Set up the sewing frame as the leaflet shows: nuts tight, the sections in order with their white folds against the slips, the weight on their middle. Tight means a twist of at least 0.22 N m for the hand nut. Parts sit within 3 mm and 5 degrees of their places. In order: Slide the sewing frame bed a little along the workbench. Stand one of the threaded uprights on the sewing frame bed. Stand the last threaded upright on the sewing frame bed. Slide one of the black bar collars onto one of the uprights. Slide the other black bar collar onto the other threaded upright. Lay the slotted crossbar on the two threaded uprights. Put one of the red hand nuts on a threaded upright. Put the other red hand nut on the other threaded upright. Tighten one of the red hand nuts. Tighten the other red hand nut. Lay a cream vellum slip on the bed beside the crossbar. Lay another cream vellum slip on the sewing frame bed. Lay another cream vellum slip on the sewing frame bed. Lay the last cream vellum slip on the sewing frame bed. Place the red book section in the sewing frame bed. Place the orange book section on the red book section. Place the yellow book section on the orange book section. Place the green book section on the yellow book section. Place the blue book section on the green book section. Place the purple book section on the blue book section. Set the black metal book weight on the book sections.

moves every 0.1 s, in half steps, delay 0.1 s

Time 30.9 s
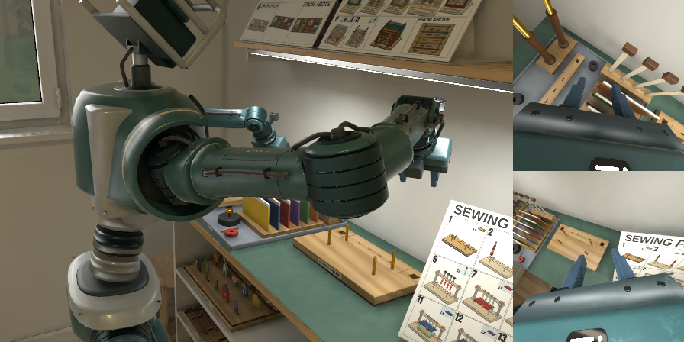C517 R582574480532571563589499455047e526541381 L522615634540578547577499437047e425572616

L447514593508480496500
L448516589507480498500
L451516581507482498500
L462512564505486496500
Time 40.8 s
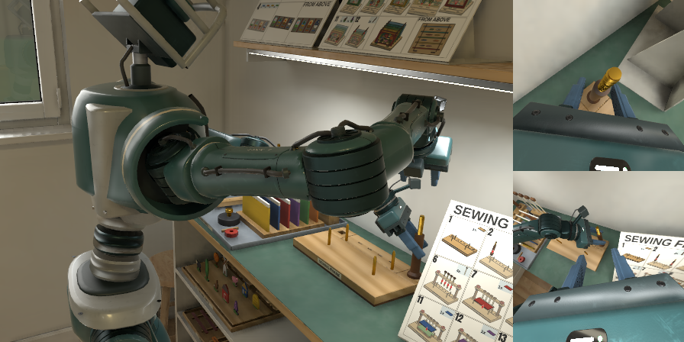C517 R582574480532571563589499455047e526541381 L602630513563572472459500409047e498585558

L488488506
L488488506
L485486506
L480480510
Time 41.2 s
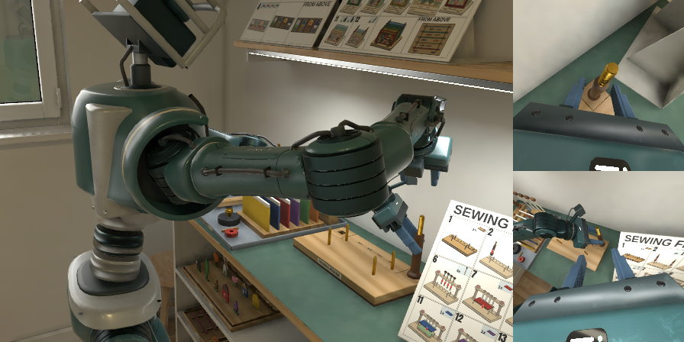C517 R582574480532571563589499455047e526541381 L599627514563572472459500409047e497586562

L467470530500496500500
L453464552500492500500e471496576
L447468573500490500500e461494585
L447478587500486500500
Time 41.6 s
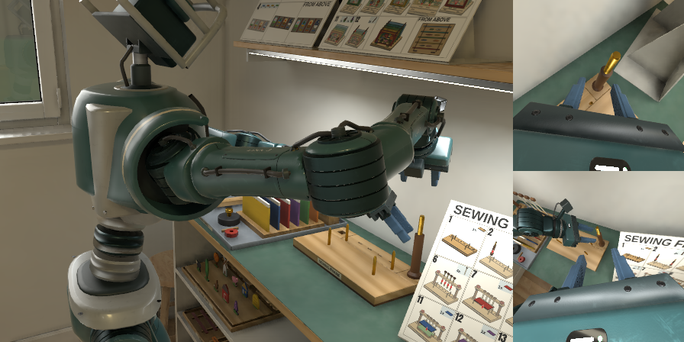C517 R582574480532571563589499455047e526541381 L592621520564572474462500407047e492585573

R500500500 L449490594499484502500
L451498598499482502500
L453502599500482500500
L453502599500482500500
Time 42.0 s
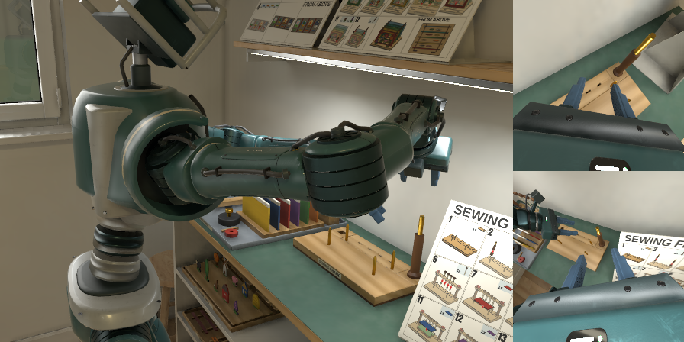C517 R582574480532571563589499455047e526541381 L581618540567572481473500404047e480586590

L455502599500482500500e435494556
L456502602500480500500e437490550
L457502600500480500500e436490545
L455500599500482500500
